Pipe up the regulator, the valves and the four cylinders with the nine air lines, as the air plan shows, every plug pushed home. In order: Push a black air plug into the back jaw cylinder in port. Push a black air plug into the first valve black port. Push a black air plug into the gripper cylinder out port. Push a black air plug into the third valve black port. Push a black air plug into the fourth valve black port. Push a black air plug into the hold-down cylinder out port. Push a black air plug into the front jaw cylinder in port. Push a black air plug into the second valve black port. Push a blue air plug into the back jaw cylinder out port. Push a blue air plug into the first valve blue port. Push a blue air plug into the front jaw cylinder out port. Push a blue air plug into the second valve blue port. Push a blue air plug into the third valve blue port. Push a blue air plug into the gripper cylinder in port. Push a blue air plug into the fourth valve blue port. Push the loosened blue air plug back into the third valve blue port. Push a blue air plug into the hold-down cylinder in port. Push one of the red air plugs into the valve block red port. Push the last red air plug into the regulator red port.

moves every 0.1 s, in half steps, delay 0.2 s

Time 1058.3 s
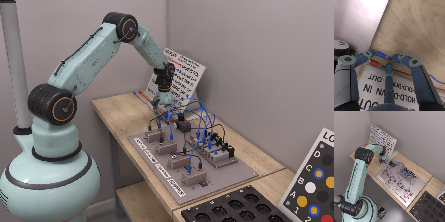C526 R496681611498600503457496590033t500457647i513507646m486508646e456560559

hold
hold
Rt500500499
Rt500501499
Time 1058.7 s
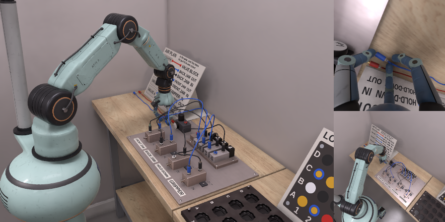C526 R496682611498600503457496590033t500457647i513507646m486508646e457560559

Ri494497500m507496500
hold
Rt500501501i494497500m506497500
hold
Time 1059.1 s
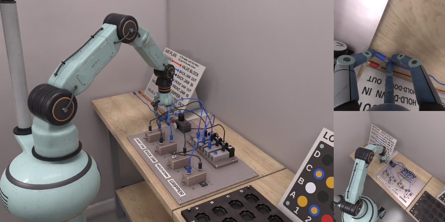C526 R496682611498600503457496590026t500457646i509505647m491505647e457560559

Rt500501502
hold
hold
Rt500500499
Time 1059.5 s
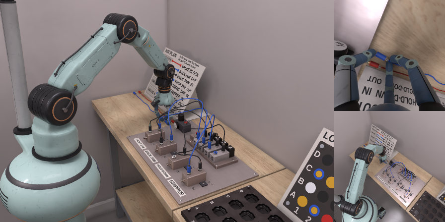C526 R496682611498600503457497590026t500457648i509505647m491505647e456560559

Rt500500498
Rt500499497
R502502500t500499497
Rt500500498
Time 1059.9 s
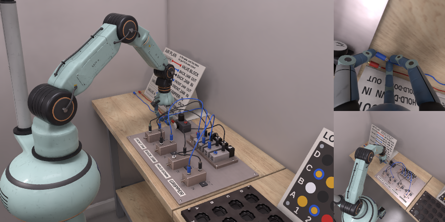C526 R496682611498600503457497590026t500457645i509505647m491505647e456560560

Rt500501500
Rt500500502
Ri503502499m497502499
Rt500502503
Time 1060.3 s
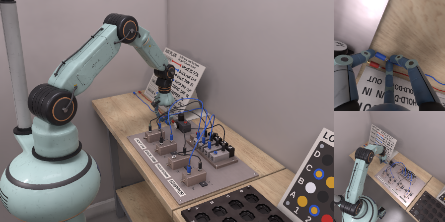C526 R496682611498600503457496590026t500456645i509505647m491505647e457560559

Rt500503503
Rt500504503
hold
Rt500502499
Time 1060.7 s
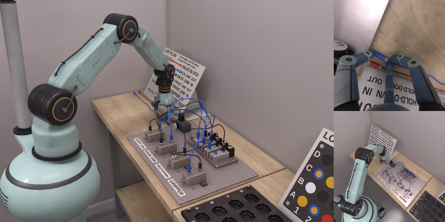C526 R496682610498600503457497590030t500458649i511507646m488506646e457560559

Rt500501496
Rt500495495
Rt500493495
Rt500494497
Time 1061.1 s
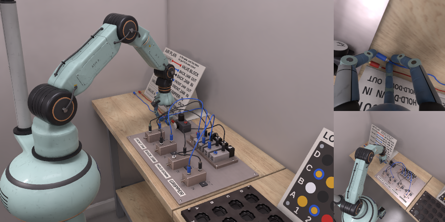C526 R496682611498600503457497590029t500458646i512507646m488507646e457560560

Rt500500501
Rt500503503
hold
Rt500503502
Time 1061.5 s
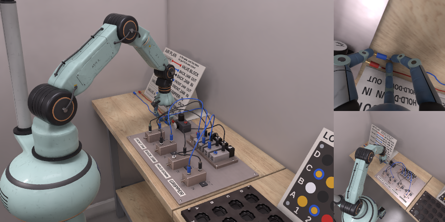C526 R496682611498600503457496590032t500454645i512507646m488507646e457560559

R498502500496500496500t500505502
R498504502491500495500t500506502
R498504502492500497500
Rt500501500
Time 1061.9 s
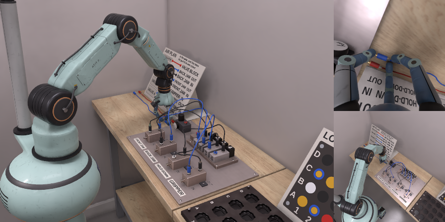C526 R496683611500600500457500590029t500459648i512507646m488507646e456561561

Rt500497499
hold
Rt500497499i495497500m505497500
hold
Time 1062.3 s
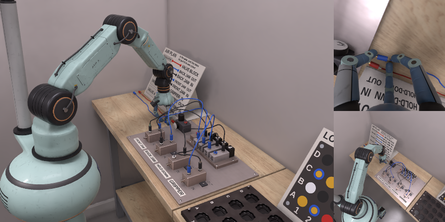C526 R496683610500600498457502590029t500459647i512507646m488507646e456562561

hold
Rm502499500
Rm502500500
Rm503500500
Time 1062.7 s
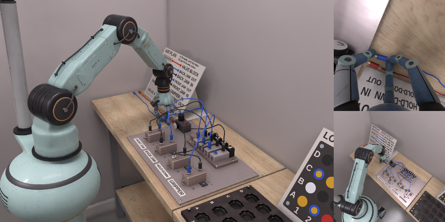C526 R496683611500600498457502590024t500457647i508504647m492504647e456562561

Rm504500499
hold
Rm504499498
Ri498499499m504499497
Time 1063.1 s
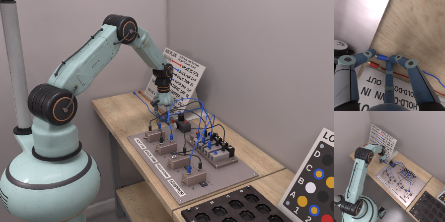C526 R496683611500600498457502590024t500457647i508504647m493504647e456562561

Ri496499499m503499497
Ri495499498
Ri494500498m501500499
Ri494500497m500501500
